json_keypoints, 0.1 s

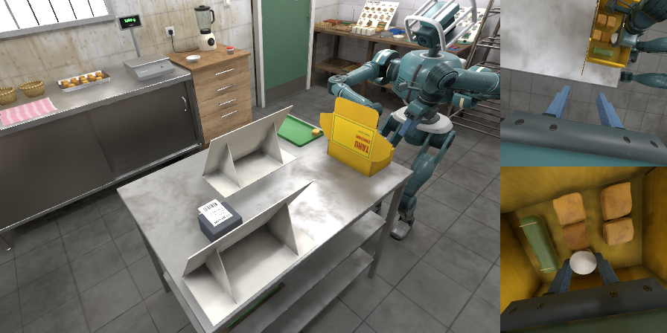R 471 4 850, 3 0 -100, -3 -100 0, 44. L 585 211 1097, 2 -24 -97, -100 4 -3, 50. Base. Camera 1543 588 1634, -46 -65 -60, -79 61 -6
{"right": {"points": [468.2, 3.8, 969.7, 472.3, 35.4, 849.7, 470.2, -28.3, 849.7]}, "left": {"points": [582.4, 239.3, 1213.6, 549.8, 212.0, 1096.1, 619.5, 209.0, 1098.2]}, "base": [0.0, 0.0, 0.000]}

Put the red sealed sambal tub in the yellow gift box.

{"right": {"points": [472.9, 3.0, 968.8, 477.2, 42.1, 848.9, 474.6, -36.6, 848.9]}, "left": {"points": [582.6, 239.5, 1213.4, 550.0, 212.1, 1095.9, 619.7, 209.1, 1098.0]}, "base": [0.0, 0.1, 0.000]}
